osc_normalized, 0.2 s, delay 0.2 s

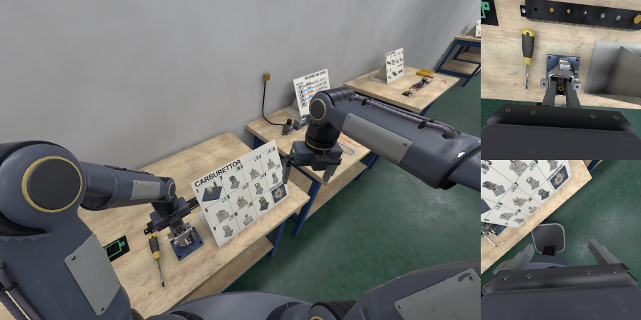R 391 -214 369, 0 0 -100, 0 -100 0, 110. L 379 198 144, 0 0 -100, 55 -84 0, 18. Base. Camera 55 -5 772, 72 -4 -69, -6 -100 0

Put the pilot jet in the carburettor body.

[-0.002, 0.000, 0.001, 0.000, 0.000, 0.000, -1.00, 0.062, 0.039, 0.106, 0.000, 0.000, 0.000, 0.67, 0.000, 0.000, 0.000]
